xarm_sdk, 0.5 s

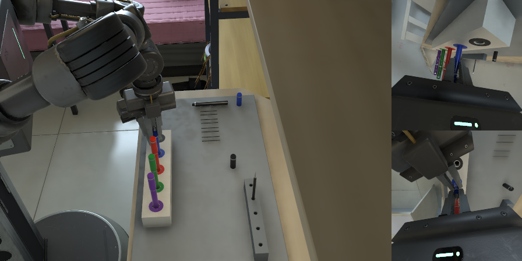R 429 -196 1035, 0 0 -100, 100 3 0, 11. L 427 -185 994, 20 -85 -48, 97 23 0, 11. Base. Camera 382 -942 1742, 14 70 -70, 97 -24 -4
right.set_servo_cartesian([429.1, -196.1, 1035.2, 179.9, 0.1, 91.8])
right.set_gripper_position(87)
left.set_servo_cartesian([426.5, -185.3, 994.3, -179.9, 61.1, 103.3])
left.set_gripper_position(89)
base.move(0.0, 0.0, 0.0)

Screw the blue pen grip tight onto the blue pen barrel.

right.set_servo_cartesian([429.1, -196.3, 1035.0, 179.9, 0.0, 21.0])
right.set_gripper_position(0)
left.set_servo_cartesian([426.6, -185.3, 994.2, -180.1, 61.1, 103.1])
left.set_gripper_position(0)
